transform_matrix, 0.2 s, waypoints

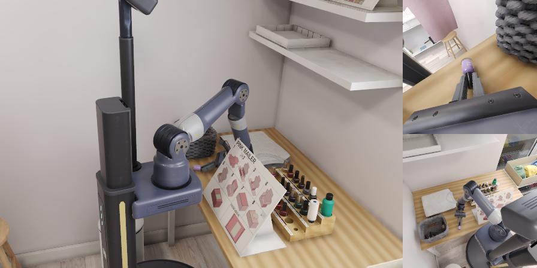R 338 230 19, -71 47 -53, 55 84 0, 15. Base. Camera -482 -1271 1034, 42 80 -44, 89 -45 4
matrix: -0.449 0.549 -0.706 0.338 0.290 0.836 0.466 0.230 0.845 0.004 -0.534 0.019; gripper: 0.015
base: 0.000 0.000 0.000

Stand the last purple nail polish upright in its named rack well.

matrix: -0.448 0.549 -0.706 0.338 0.289 0.836 0.466 0.230 0.846 0.005 -0.534 0.020; gripper: 0.010
